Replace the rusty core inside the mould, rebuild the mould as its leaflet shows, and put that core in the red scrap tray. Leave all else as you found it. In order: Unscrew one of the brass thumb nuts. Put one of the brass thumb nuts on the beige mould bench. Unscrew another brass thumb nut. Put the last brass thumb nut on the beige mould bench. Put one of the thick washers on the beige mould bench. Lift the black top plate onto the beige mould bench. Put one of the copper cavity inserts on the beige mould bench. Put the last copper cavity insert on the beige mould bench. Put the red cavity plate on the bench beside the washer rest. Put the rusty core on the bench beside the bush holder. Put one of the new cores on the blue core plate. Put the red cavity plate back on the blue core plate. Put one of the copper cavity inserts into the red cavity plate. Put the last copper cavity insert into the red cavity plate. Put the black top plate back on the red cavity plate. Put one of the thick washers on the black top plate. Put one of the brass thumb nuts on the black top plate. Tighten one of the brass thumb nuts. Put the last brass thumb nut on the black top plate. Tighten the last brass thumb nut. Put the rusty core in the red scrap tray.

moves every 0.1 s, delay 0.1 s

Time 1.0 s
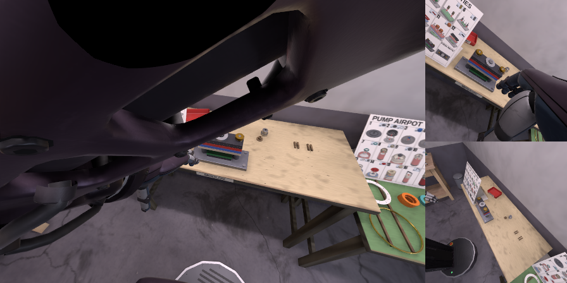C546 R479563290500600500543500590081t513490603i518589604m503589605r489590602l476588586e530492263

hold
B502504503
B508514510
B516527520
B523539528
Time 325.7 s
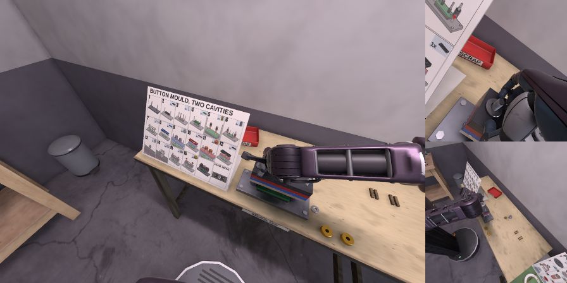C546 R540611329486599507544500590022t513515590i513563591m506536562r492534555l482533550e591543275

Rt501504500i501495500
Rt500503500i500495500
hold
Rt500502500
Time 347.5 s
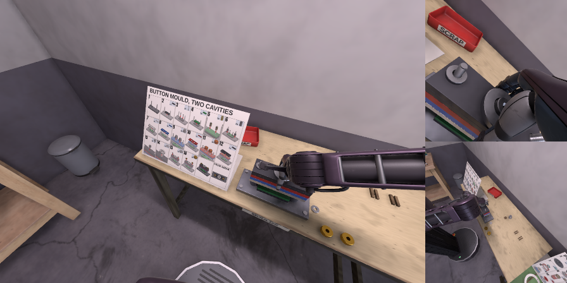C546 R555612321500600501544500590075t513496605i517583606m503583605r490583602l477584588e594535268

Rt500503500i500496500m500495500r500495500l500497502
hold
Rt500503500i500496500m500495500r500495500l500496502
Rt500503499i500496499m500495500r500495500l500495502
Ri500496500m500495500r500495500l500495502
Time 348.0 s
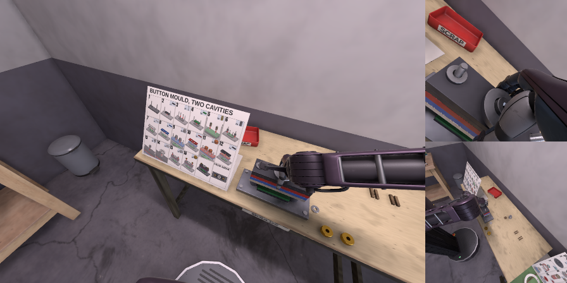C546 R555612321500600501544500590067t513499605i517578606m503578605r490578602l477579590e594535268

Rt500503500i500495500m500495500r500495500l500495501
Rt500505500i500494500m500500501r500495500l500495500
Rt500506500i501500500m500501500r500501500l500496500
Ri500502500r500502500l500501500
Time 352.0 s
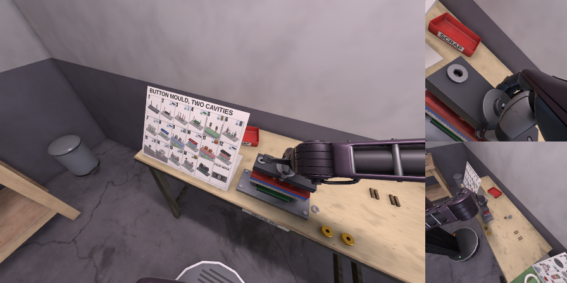C546 R555605321500600500542500591048t515510605i518569605m503570605r490569602l477566591e594530265

R499491499
R499491500
R499491500
R499492499
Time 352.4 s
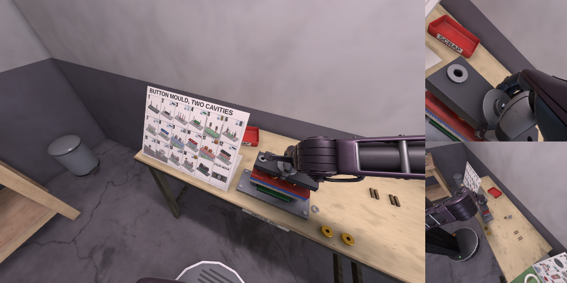C546 R555602321500600500542500591048t514509605i518569605m503570605r490569602l477565591e594528264

R498492499
R498492499t500544484l501497500e498493497
R498491499
R498491499
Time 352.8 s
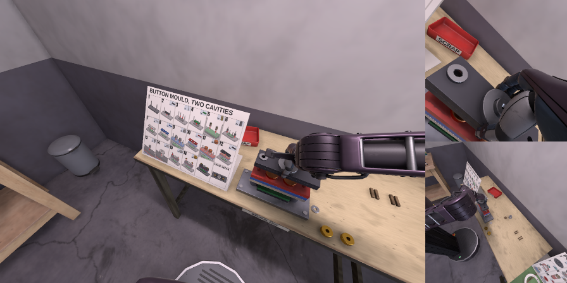C546 R555600321500600500542500591048t514509605i518569605m503570605r490569602l477565591e594526263

R498492499
hold
Rt500544484m501486498l502497500
hold
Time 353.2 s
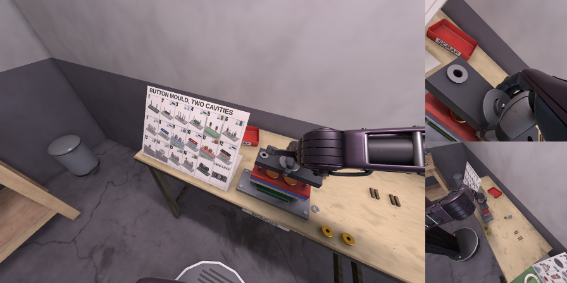C546 R555598321500600500542500591048t514509605i518569605m503570605r490569602l477565591e594525262

hold
hold
hold
hold
R501497498
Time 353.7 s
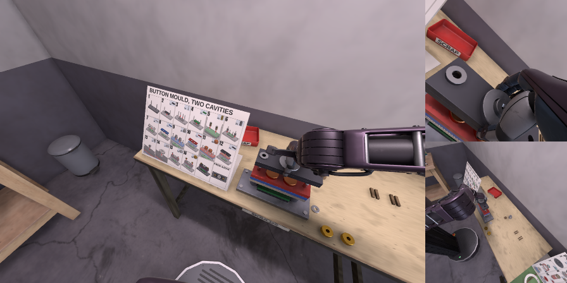C546 R555598321500600500542500591048t513509605i518569606m504570606r490570602l478566591e594525262

R505497497m501486497l500497500
R510497495
R514497493
R517497490
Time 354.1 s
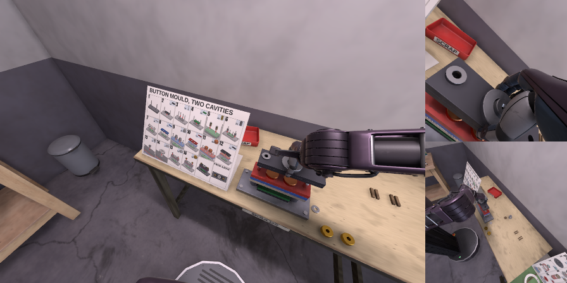C546 R557598320500600500542500591048t513509605i518569606m504570606r490570602l478566591e595525260

R520496488
R524497485
R529497483
R532497481e523515461
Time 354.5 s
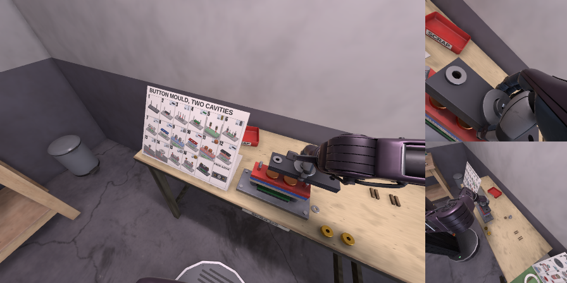C546 R565597316500600500542500591048t513509605i518569606m504570606r490570602l478566591e601526252

R535496480e523522456
R537497480
R536498480e516523454
R535499479
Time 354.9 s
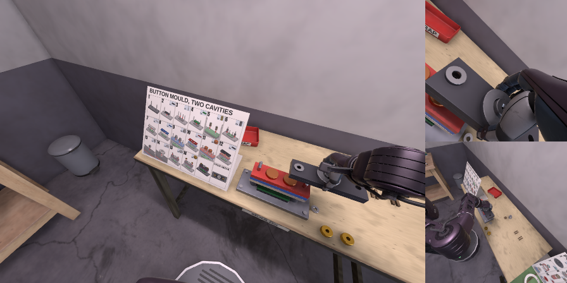C546 R578597309500600500542500591048t512509605i518569606m504570606r490570602l478566591e609533236

R534501479e510526455
R535502478t503544484l499496501
R535502478
R534501477
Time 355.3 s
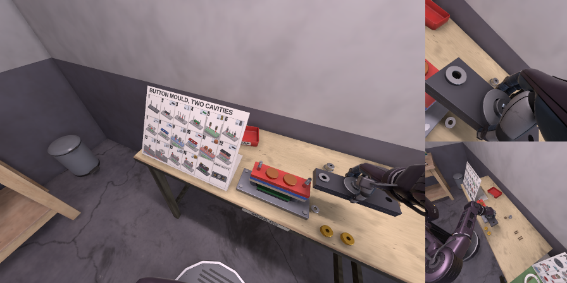C546 R592598301500600500542500591048t512509605i518569606m504570606r490570602l478566591e613543219

R532503477l500498500
R533504476
R534506476
R533509478
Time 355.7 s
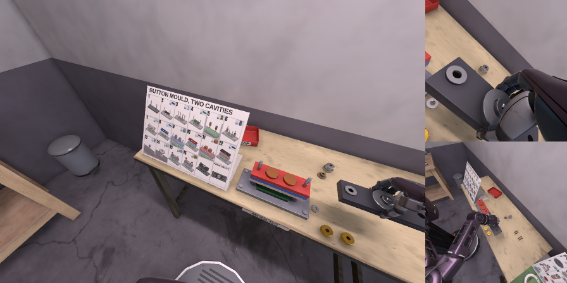C546 R606600292500600500542500591048t513509605i518569606m504570606r490570602l478566592e612550205

R532513479
R530516479
R528518479
R527522480
